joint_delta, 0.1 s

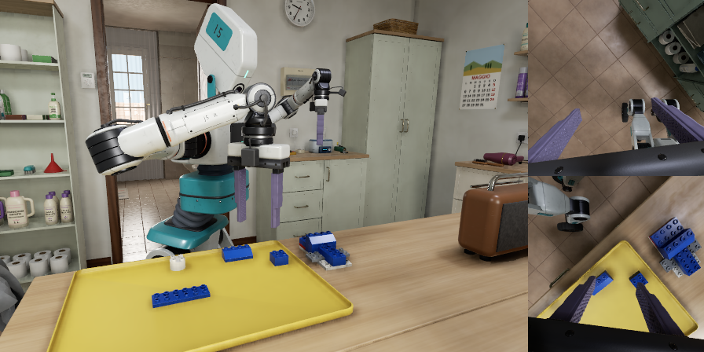R joints 88 84 -67 118 100 -109 -45, 343 -401 93, 0 -1 -100, 99 -16 0, 73. L joints 133 61 -98 106 -61 111 -121, 368 301 217, 0 -1 -100, 15 -99 1, 128. Torso joints 279. Base. Camera 570 -1047 315, -31 93 -18, 95 31 1

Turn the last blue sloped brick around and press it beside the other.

R495516506504506498405500 B500500500
